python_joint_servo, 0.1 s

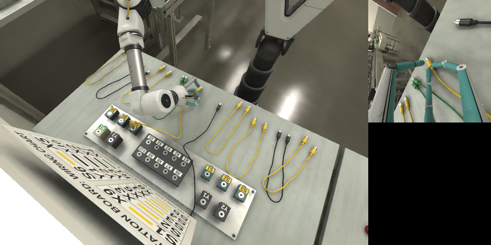R joints 72 51 -103 84 -64 100 -139, 298 -234 18, -78 14 -61, 60 -12 -79, 18, tips 0 -22 199, 10 8 198, -10 3 200. Torso joints 407. Base. Camera 772 -46 688, -40 -22 -89, -45 89 -2
arm.servo_j([1.254, 0.899, -1.805, 1.466, -1.125, 1.746, -2.426])
arm.gripper.move(0.018)
arm.move_thumb(0.000, -0.022, 0.199)
arm.move_index(0.010, 0.008, 0.198)
arm.move_middle(-0.010, 0.003, 0.200)
torso.move(0.407)
base.move(0.000, 0.000, 0.000)

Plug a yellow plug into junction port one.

arm.gripper.move(0.023)
arm.move_index(0.015, 0.009, 0.199)
arm.move_middle(-0.014, 0.006, 0.200)
